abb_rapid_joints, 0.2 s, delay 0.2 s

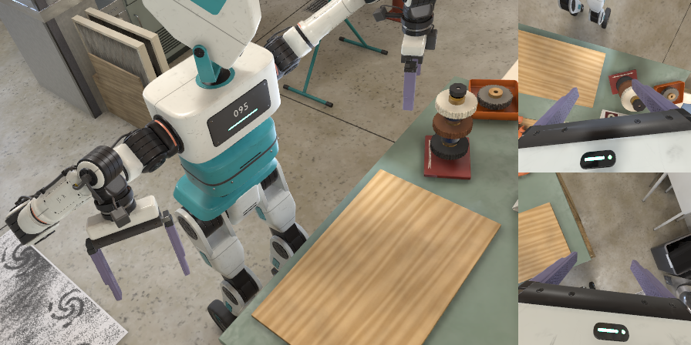R joints 145 81 -101 112 98 -115 54, 367 -442 340, 31 -14 -94, -42 -91 0, 128. L joints 139 52 -111 88 118 -110 -117, 427 330 348, 0 1 -100, -47 88 1, 128. Torso joints 383. Camera 982 -548 1166, -57 39 -72, 68 72 -15
T_ROB_R: MoveAbsJ [145.2,80.9,-101.4,112.4,97.9,-115.2,54.2], vmax, fine, tool0;
T_ROB_R: g_MoveTo 128.0;
T_ROB_L: MoveAbsJ [139.2,52.5,-111.1,88.4,118.2,-109.9,-116.6], vmax, fine, tool0;
T_ROB_L: g_MoveTo 127.8;
Set_torso [382.5];

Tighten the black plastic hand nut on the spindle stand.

T_ROB_R: MoveAbsJ [145.2,80.9,-101.4,112.3,97.9,-115.2,54.2], vmax, fine, tool0;
T_ROB_L: MoveAbsJ [139.4,51.5,-110.2,90.3,120.4,-109.2,-111.3], vmax, fine, tool0;
